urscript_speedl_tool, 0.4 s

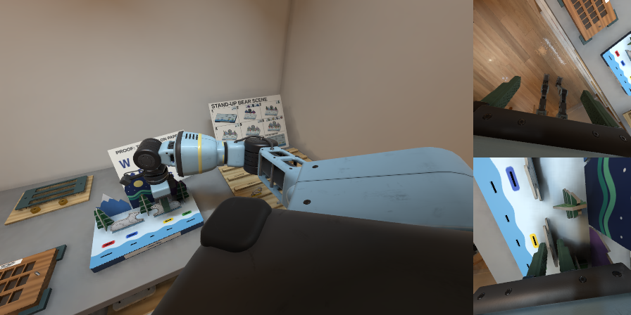R -241 480 417, 0 100 -1, -47 1 88, 19. L -429 210 -14, 0 100 0, 45 0 89, 110. Base. Head -63 34. Camera 541, 0 56 83, 100 0 0

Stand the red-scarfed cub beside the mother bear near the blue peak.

speedl(in_tool([-0.005, -0.001, -0.060, 0.00, 0.00, 0.00]), a=5) # right
rq_move(210) # right
speedl(in_tool([0.000, 0.000, 0.000, 0.00, 0.00, 0.00]), a=5) # left
rq_move(0) # left
set_base([0.000, 0.000, 0.000])
set_head([0.00, 0.00])
